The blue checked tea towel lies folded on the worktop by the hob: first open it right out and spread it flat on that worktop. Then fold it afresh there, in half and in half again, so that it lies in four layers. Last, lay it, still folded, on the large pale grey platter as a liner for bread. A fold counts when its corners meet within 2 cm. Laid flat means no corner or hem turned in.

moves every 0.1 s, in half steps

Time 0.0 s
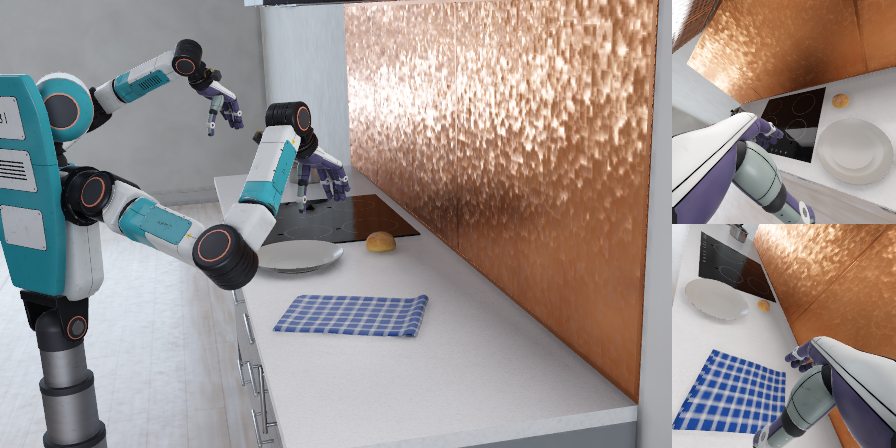C515 R487603683500600500555500583093t515490622i521603619m504605623r487605619l472601598e446611610 L424576793500600500444500417093t515510622i521397619m504395623r487394619l472398598e335560789

hold
hold
R498500507499502503500
R497504518498506507500
R497508528497512511500
R497510537496516514500
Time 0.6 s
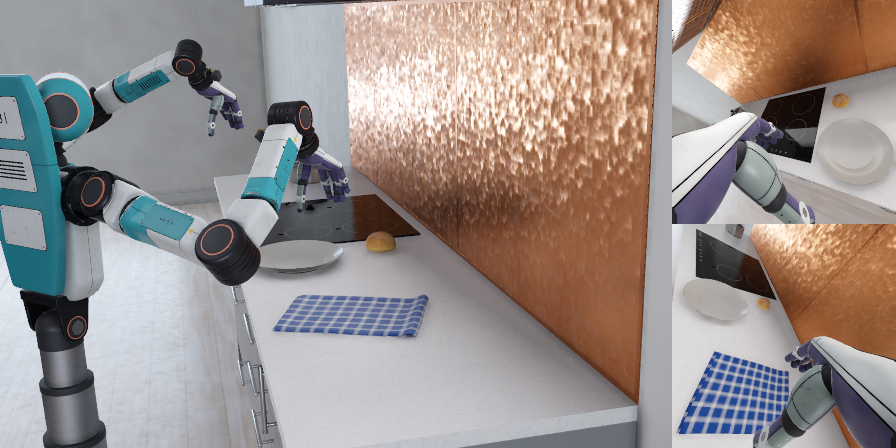C515 R486604686495600499559504580093t515490622i521603619m504605623r487605619l472601598e447608612 L425576793500600500444500417093t515510622i521397619m504395623r487394619l472398598e335560789

R496514546495520516500 L497498499
R494518552494526519500
R493522555492532520500
R495528556489536518500
R496534554488542516500
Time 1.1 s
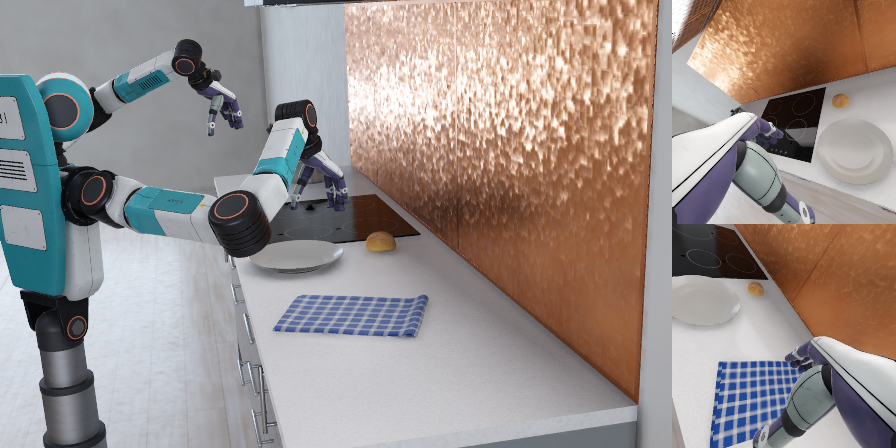C515 R485610700476597495576522561093t515490622i521603619m504605623r487605619l472601598e453595618 L424576793500600500444500417093t515510622i521397619m504395623r487394619l472398598e335560789

R496540547486548515500
R500542540485554511500e519442538 Le500502500
R506544532485558505500e513432540
R513542521485560499500e509432539
R518546509484562495500e507440542
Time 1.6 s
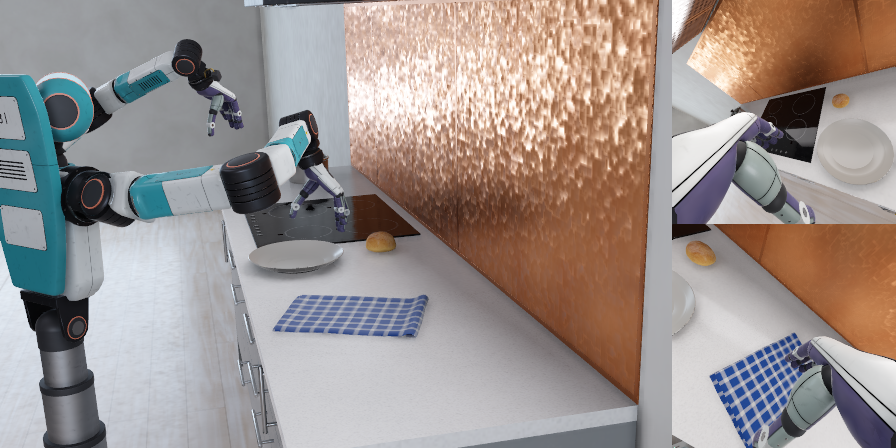C515 R486622710466594496593534512093t515490622i521603619m504605623r487605619l472601598e458578629 L424576793500600500444500417093t515510622i521397619m504395623r487394619l472398598e335560789

R522542497486562490500e503440541
R527536487487560485500e498440539
R531526479489558480500e495444535
R534518474491554478500e493448536
R534510470492548475500e490448535
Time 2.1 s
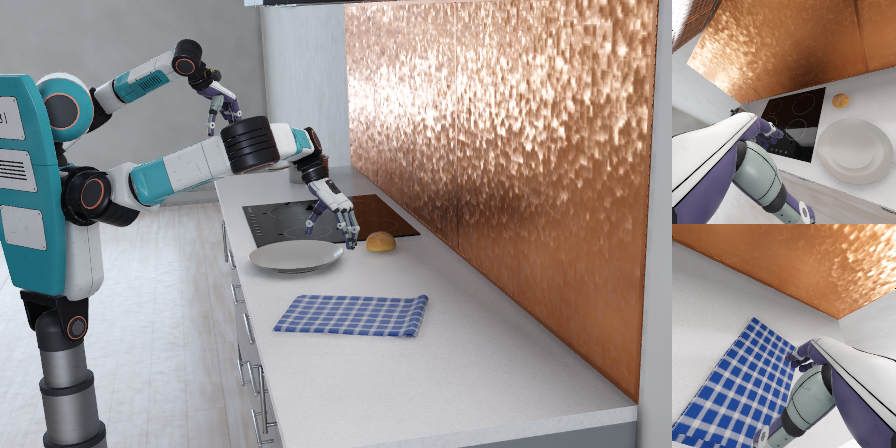C515 R494631707479598501588519456093t515490622i521603619m504605623r487605619l472601598e457563640 L424576793500600500444500417093t515510622i521397619m504395623r487394619l472398598e335560789

R532506469493542477500e491458530
R526502470495536478500e492468526
R521500474496528482500e492474520
R517496480498520486500e492478515
R512496486499512490500e495486512
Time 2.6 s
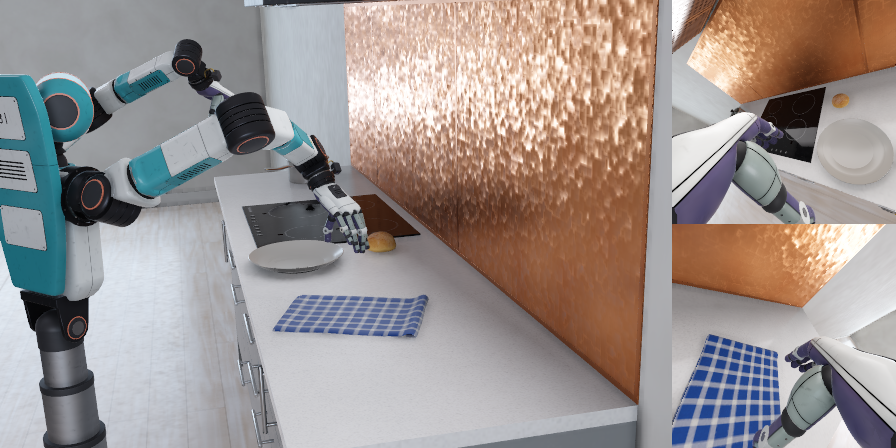C515 R502632699497600501572502430093t515490622i521603619m504605623r487605619l472601598e455554646 L424576793500600500444500417093t515510622i521397619m504395623r487394619l472398598e335560789

R506498494498506494500e498494507
hold
hold
hold
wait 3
R499504498 L500498500
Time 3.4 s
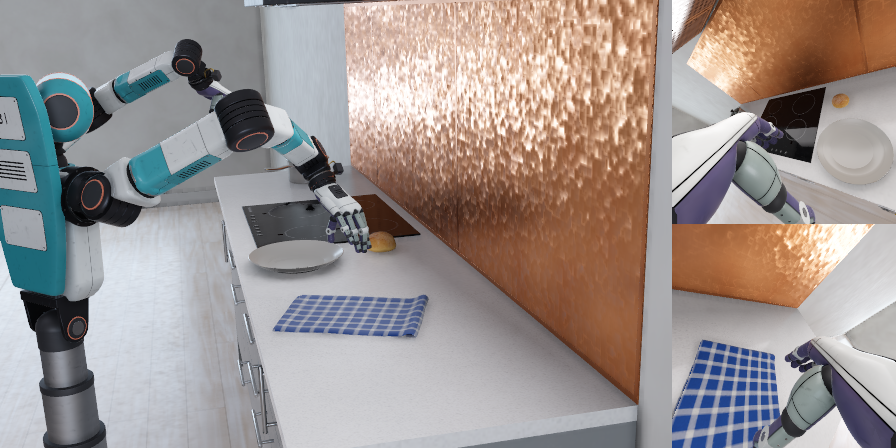C515 R503632699500600500570500428093t515490622i521603619m504605623r487605619l472601598e455553647 L424576793500600500444500417093t515510622i521397619m504395623r487394619l472398598e335560789

R499512498e503518497 Le501504497
R498520501e504530494 Le503508495
R498524501e503534495 L499498498e504512494
R500526500e503534497 Le506512492
R499532498e503540497 Le506516492
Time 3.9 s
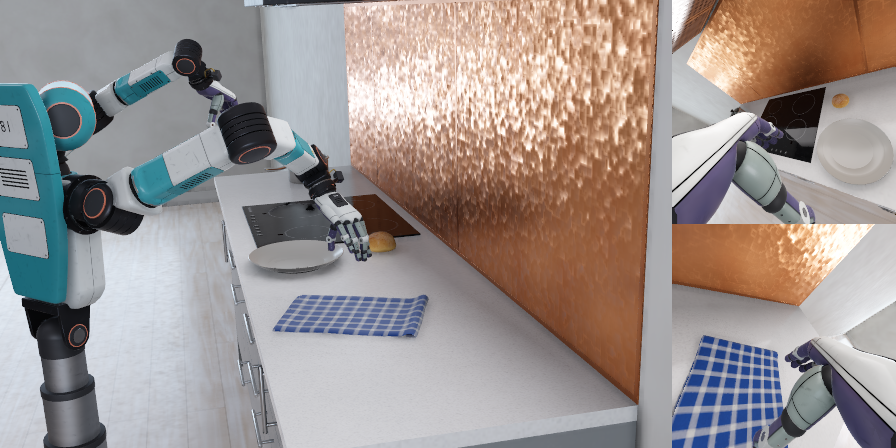C515 R503638699500600500570500428093t515490622i521603619m504605623r487605619l472601598e456560646 L424576793500600500444500417093t515510622i521397619m504395623r487394619l472398598e336562788

R500536500e503544497 Le508518491
R500538500e503546497 Le509518489
R500540500e503546497 Le509518489
R499540498e505548496 Le509520489
R500538500e505546496 Le509518489
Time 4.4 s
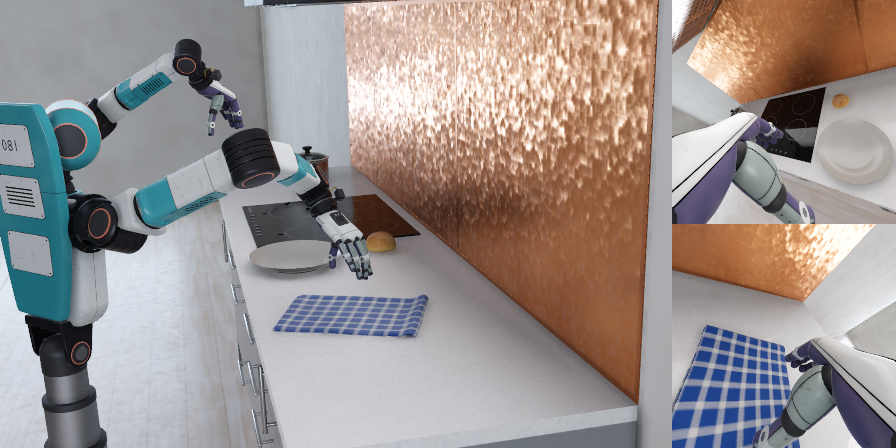C515 R503649699500600500570500428093t515490622i521603619m504605623r487605619l472601598e457573645 L424576793500600500444500417093t515510622i521397619m504395623r487394619l472398598e338567785

R500538500e503544497 Le509518489
R497536499e503544497 Le508518487
R497532499e503542495 Le509518489
R500526500e503536497 Le508514491
R500520500e503528497 L500500500e506512492
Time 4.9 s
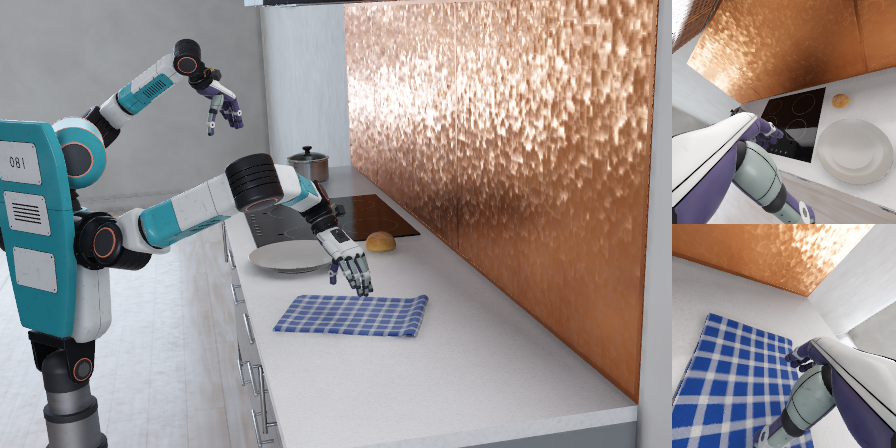C515 R503658699500600500570500428093t515490622i521603619m504605623r487605619l472601598e458584644 L424576793500600500444500417093t515510622i521397619m504395623r487394619l472398598e341572782

R499516498e501522497 Le504510494
R499510498e501516497
Re501508497
R498500501
hold
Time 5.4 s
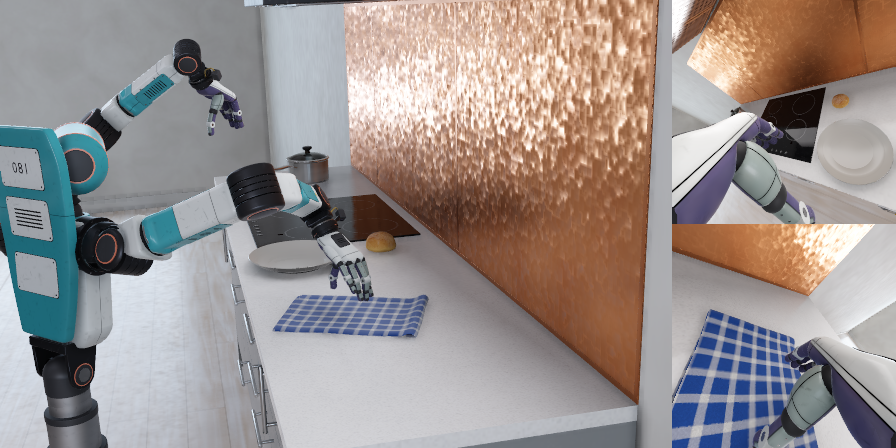C515 R503661699500600500570500428093t515490622i521603619m504605623r487605619l472601598e458588643 L424576793500600500444500417093t515510622i521397619m504395623r487394619l472398598e342573781

hold
hold
R499520498
R499540498
R499548498
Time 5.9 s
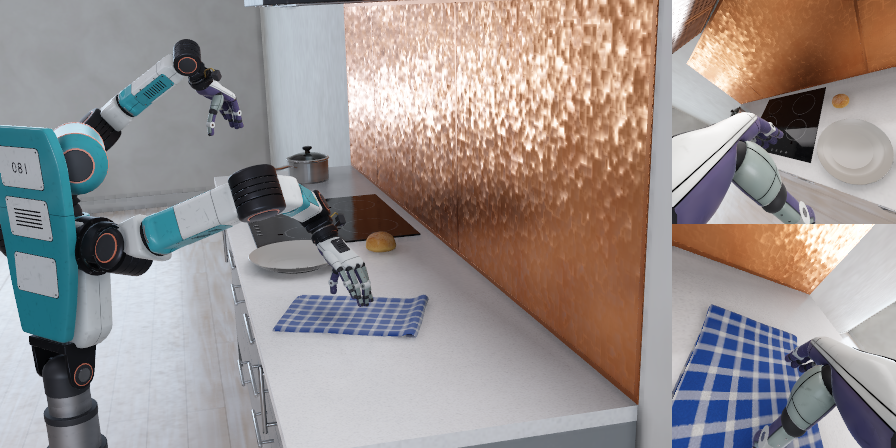C515 R503665698500600500570500428093t515490622i521603619m504605623r487605619l472601598e459589644 L424576793500600500444500417093t515510622i521397619m504395623r487394619l472398598e342573781

R500542500
R497524499
R497508499
hold
hold
hold
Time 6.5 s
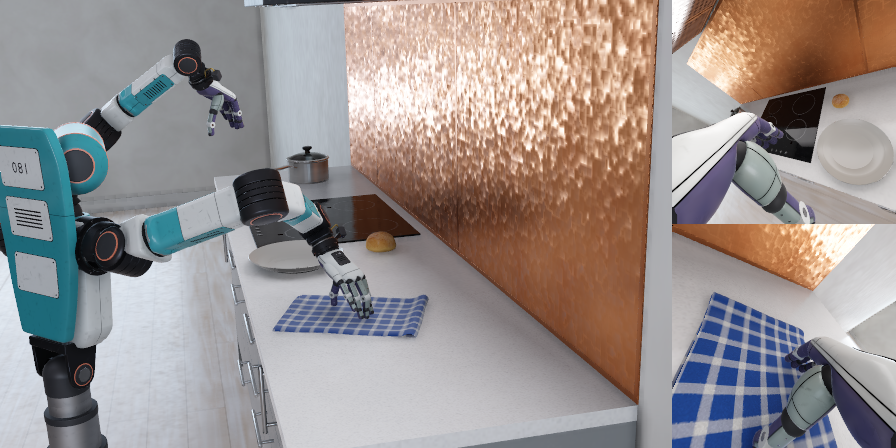C515 R503671698500600500570500428093t515490622i521603619m504605623r487605619l472601598e460591645 L424576793500600500444500417093t515510622i521397619m504395623r487394619l472398598e342573781

R500502500
R500504500
R500504500
R500506500
R499506498
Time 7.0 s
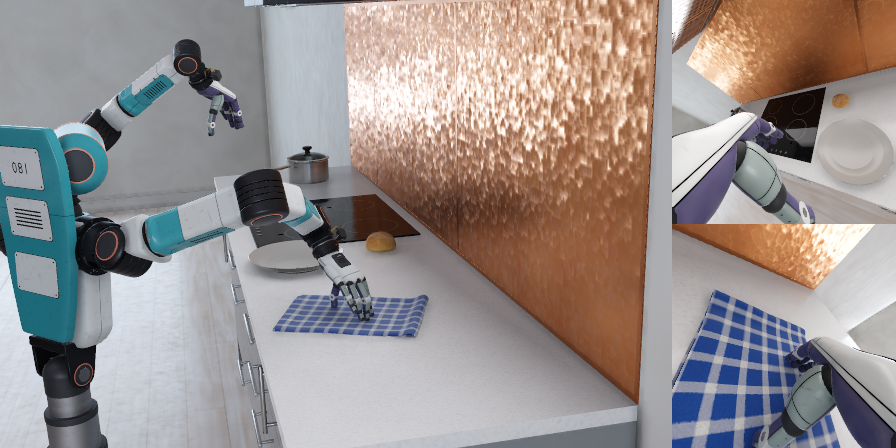C515 R503672698500600500570500428093t515490622i521603619m504605623r487605619l472601598e460592645 L424576793500600500444500417093t515510622i521397619m504395623r487394619l472398598e342573781

R499502496
R499500492
R501502485500498500500
R503504476500488500500
R505504469500476500500
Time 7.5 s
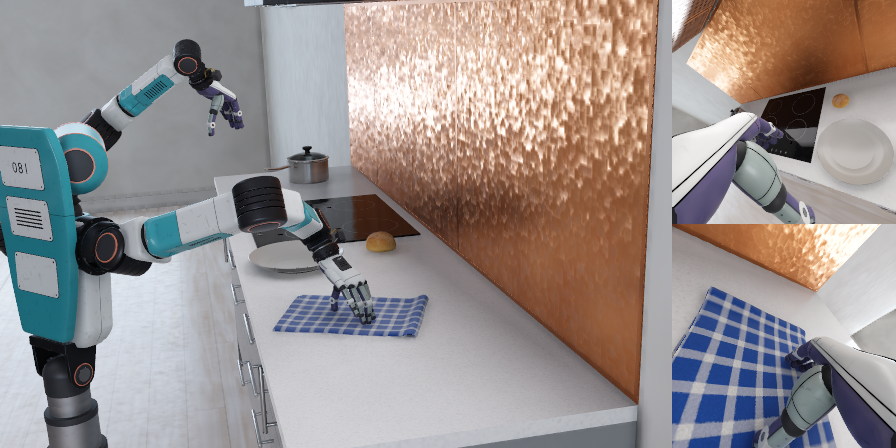C515 R503673695500600500573500431093t515490622i521603619m504605623r487605619l472601598e460594641 L425576794500600500444500417093t515510622i521397619m504395623r487394619l472398598e342573781

R506506460500470500500
R506508454500466500500
R505508450500464500500
R506506446500464500500m500501500
R506506441498466501500t498501500
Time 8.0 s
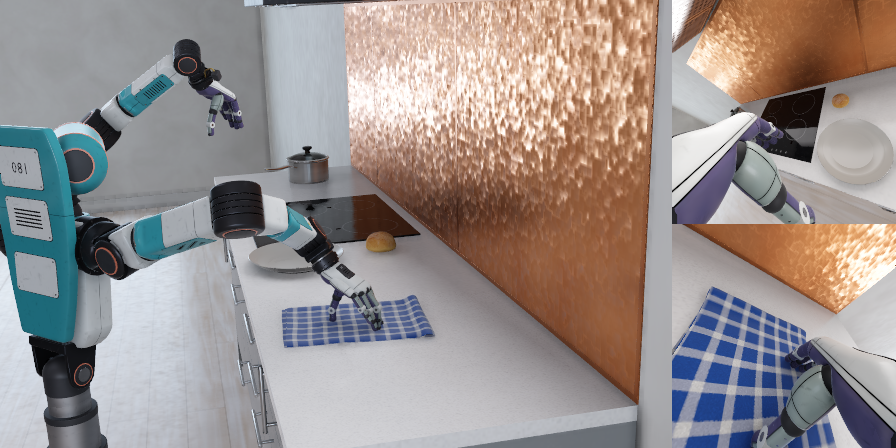C515 R505674682500600501592500461093t517489622i521603619m504604623r487605619l472602598e451592624 L424576793500600500444500417093t515510622i521397619m504395623r487394619l472398598e342573781

R508506441498466501500
R508506441498466501500t497502500
R506506441500466500500m499501500
R504506442500464500500
R504506440498464501500t497501500m499501500
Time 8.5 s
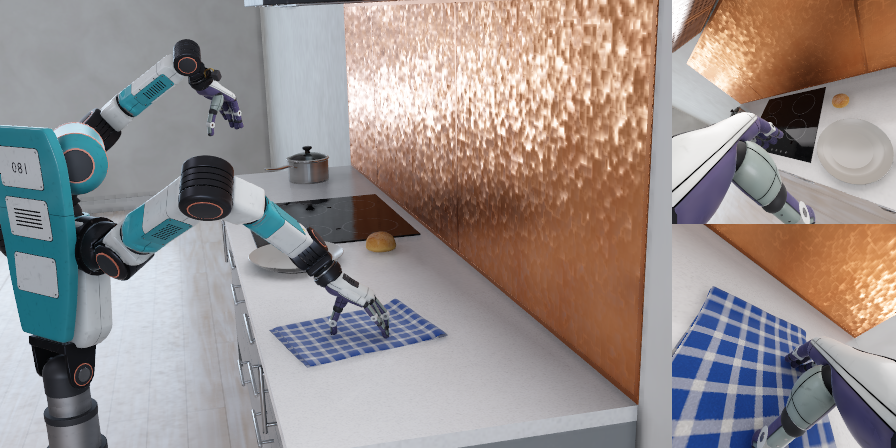C515 R507674667500600500600500493093t516490622i521603619m504605623r487605619l472602598e439580617 L424576793500600500444500417093t515510622i521397619m504395623r487394619l472398598e342573781

R503506438498466501500t496501500
R503506438500466500500
R501506437500466500500
R498506435500466500500t497501501
R500506435500464500500
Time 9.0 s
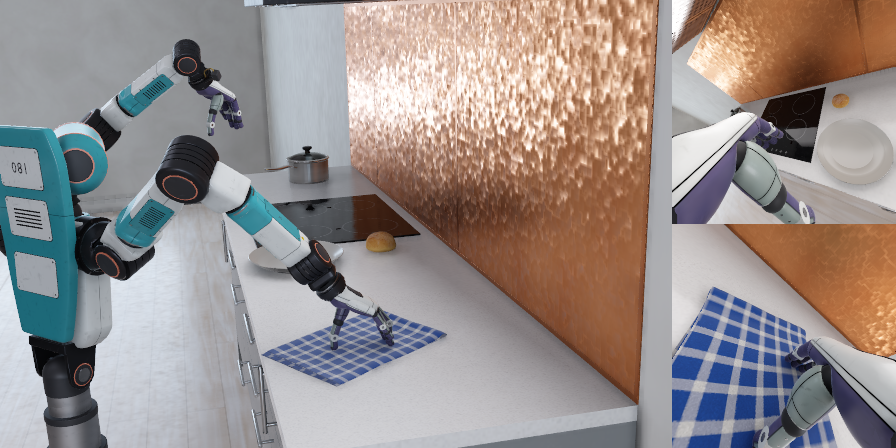C515 R507674651500600501597500526093t515490622i521603619m504606623r487605619l472602598e431570618 L424576793500600500444500417093t515510622i521397619m504395623r487394619l472398598e342573781

R500506435498464501500m499499501
R501504437497466499500
R501504437499466498500t497501500m499498501
R498506435502464499500
R494506437500464500500m500498500
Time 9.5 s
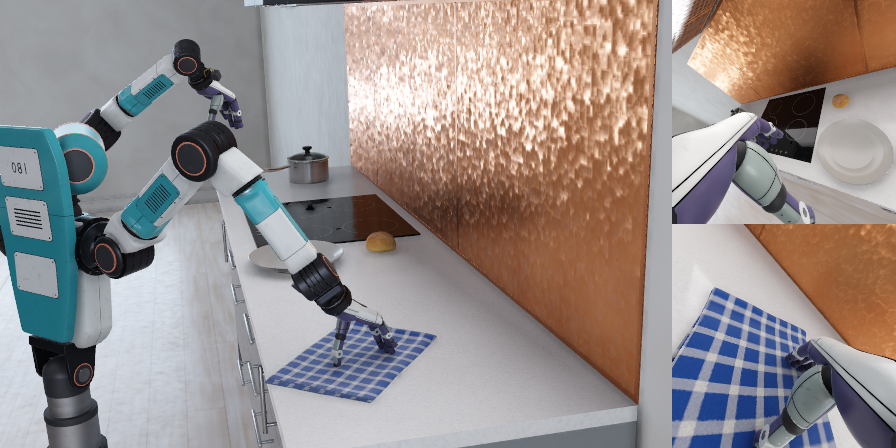C515 R506673635500600500583499556093t514490622i521603619m503606623r487605619l472602598e437565633 L424576793500600500444500417093t515510622i521397619m504395623r487394619l472398598e342573781

R493506439500466500500
R491504440500466500500t498500499
R487506441500464500500m500498500
R485506442500464500500
R483504442500464500500
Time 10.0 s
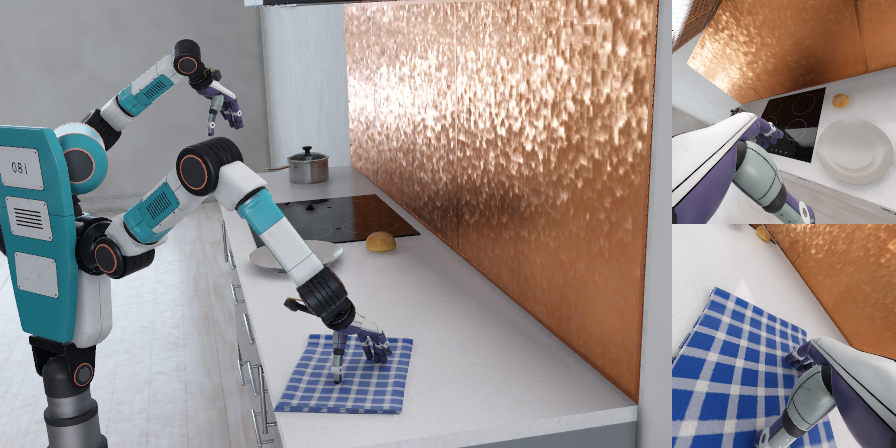C515 R503674620501600500560500580093t514491621i521603619m503606623r487605619l472602598e439571627 L424576793500600500444500417093t515510622i521397619m504395623r487394619l472398598e342573781

R483504442500464500500t499500500
R483506442501464502500
R485506446501468502500m501498501
R489504466500480500500t500499500
Rm501497501
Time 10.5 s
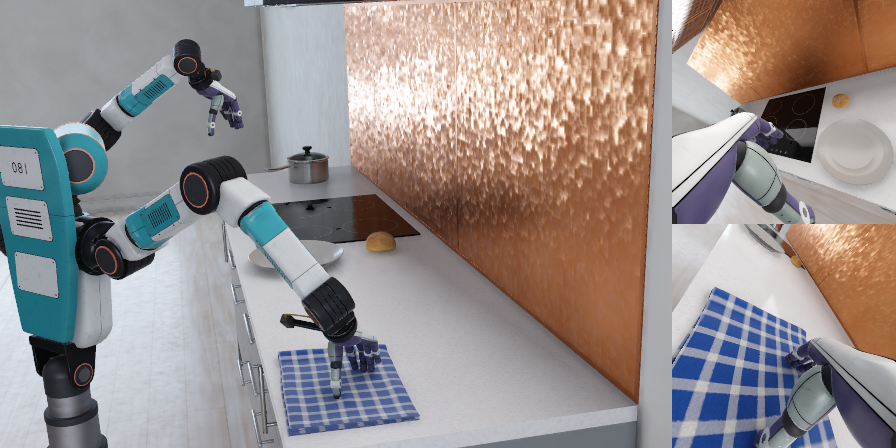C515 R499674608500600500538500593093t514491622i521603619m504606623r487605619l472602598e441579621 L424576793500600500444500417093t515510622i521397619m504395623r487394619l472398598e342573781

hold
Rt501499501
R501502497
R501480497
R501456497t501500500
R500440500m500500499
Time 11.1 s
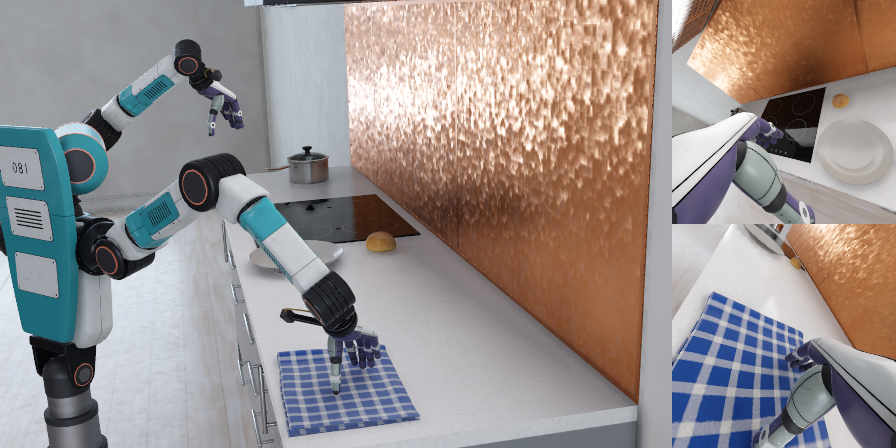C515 R499669608500600500537500593093t514490622i521603619m504603623r487605619l472602598e440577622 L425576793500600500444500417093t515510622i521397619m504395623r487394619l472398598e342574781

R500440500m500501500
R501462502m500502500
hold
hold
hold
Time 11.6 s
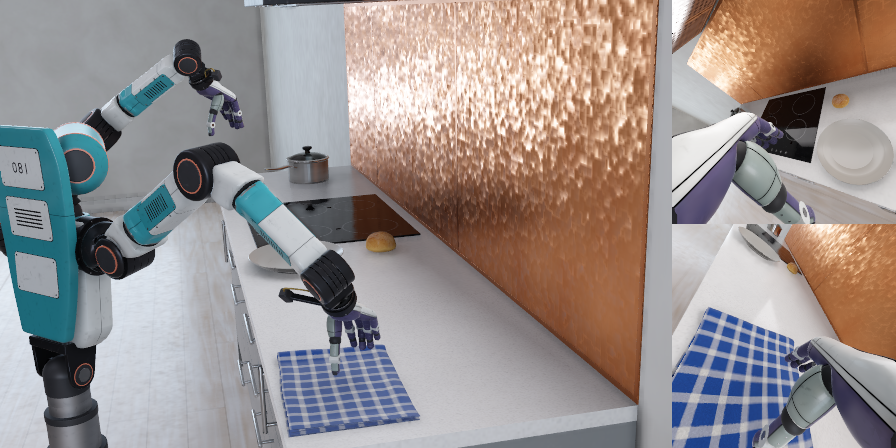C515 R499661608500600500537500593093t515490622i521603619m504605623r487605619l472602598e438573624 L424576793500600500444500417093t515510622i521397619m504395623r487394619l472398598e342573781

hold
R501500497
R508502498499504498500
R516504497498510494500
R522504497498514492500
R529506493499518490500e492504488
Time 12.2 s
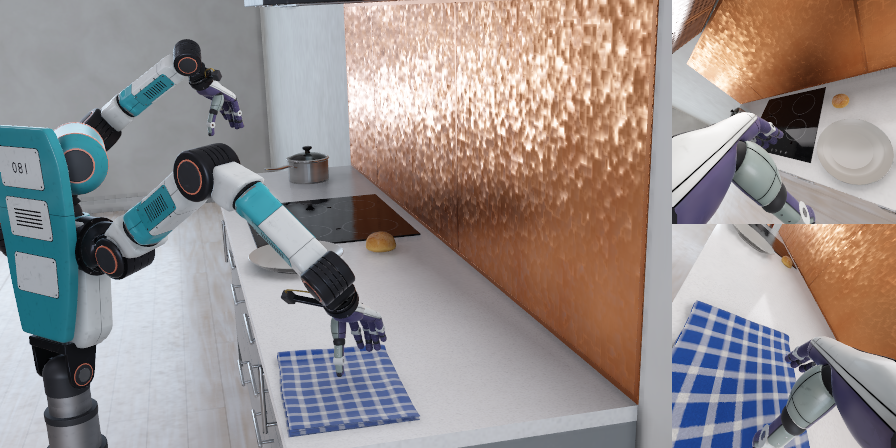C515 R502662607503600499542499591093t515490622i521603619m504605623r487605619l472602598e438573624 L424576793500600500444500417093t515510622i521397619m504395623r487394619l472398598e342573781

R537506490498524488500e489506480
R544506488498530486500e488504481
R548504486499534485500e488504481
R551504481501538483500e489508478
R555502476501544483500e486508477
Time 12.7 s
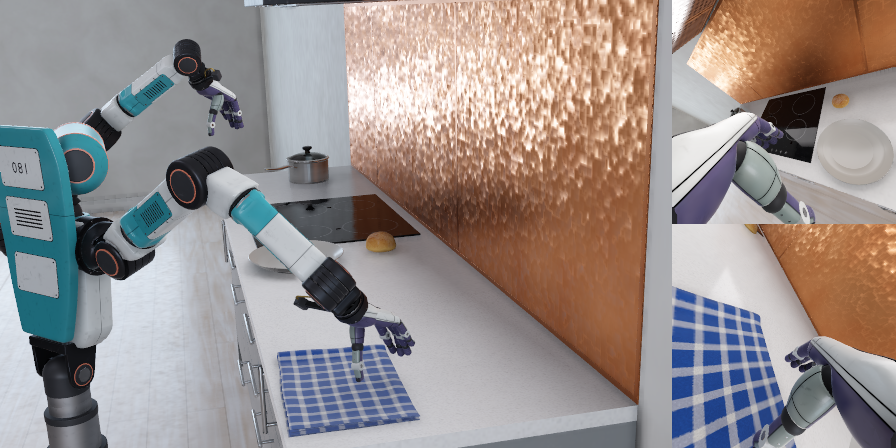C515 R514663604514599496564494577093t515490622i521603619m504605623r487605619l472602598e436575618 L424576793500600500444500417093t515510622i521397619m504395623r487394619l472398598e342573781

R555498474503548482500e483510474
R553496470505552482500e483512472
R548494466507556483500e483514472
R542494461510560484500e482516470
R535494457510564486500e482518470
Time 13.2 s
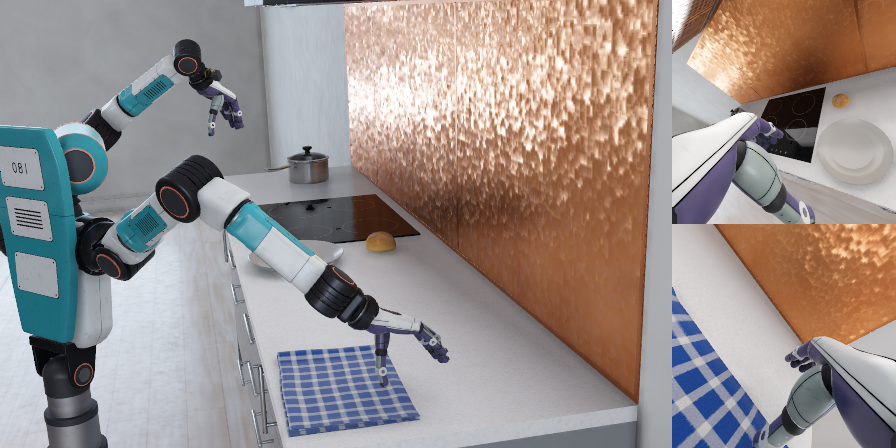C515 R530663594526596491592478531093t515490622i521603619m504605623r487605619l472602598e432579611 L425576793500600500444500417093t515510622i521397619m504395623r487394619l472398598e342574781

R526496456513564489500e482522470
R517498455516564491500e482524470
R509500455516566491500e484526470
R497502459517566494500e484528471
R493502465516562497500e487530473
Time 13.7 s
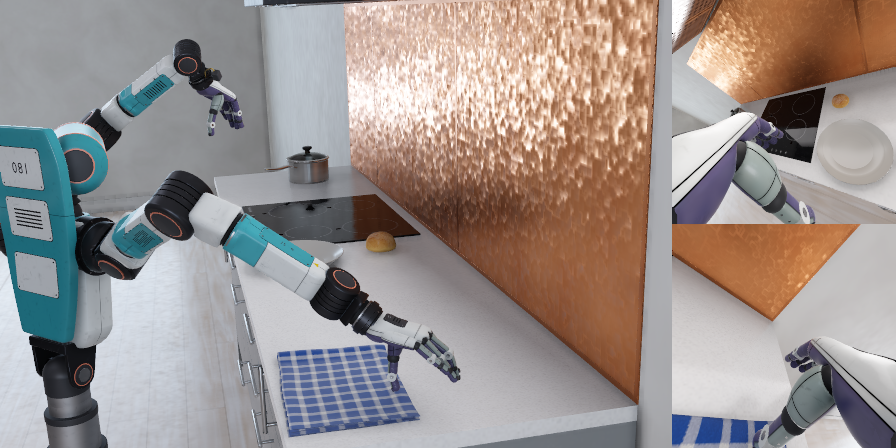C515 R534663582527596488590470468093t515490622i521603619m504605623r487605619l472602598e428585604 L424576793500600500444500417093t515510622i521397619m504395623r487394619l472398598e342574781

R487504473515558499500e490530476
R484504478513554500500e493532479
R482500483511548503500e497532484
R482496489510544505500e500532487
R482496495509538510500e503532489
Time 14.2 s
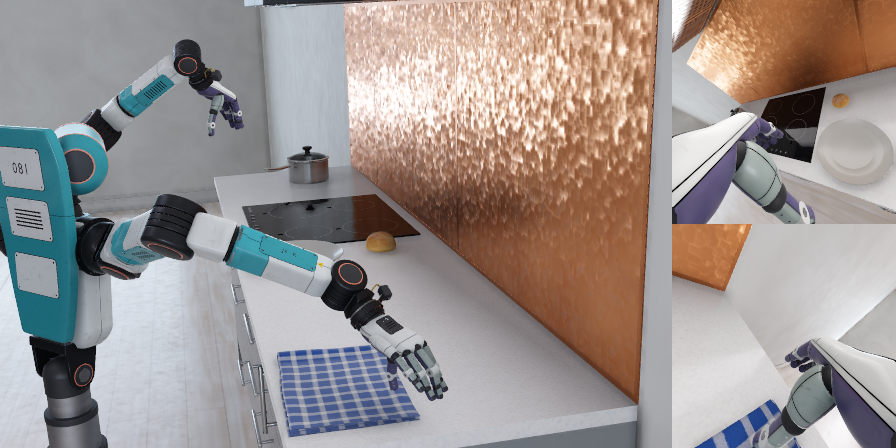C515 R530664577521597489566477429093t515490622i521603619m504605623r487605619l472602598e426594599 L425576793500600500444500417093t515510622i521397619m504395623r487394619l472398598e342574781

R482494502510534511500e506530492
R480492504510528511500e506528494
R482492508508524512500e507526496
R484490509508520512500e508524498
R484492509508516510500e506520498
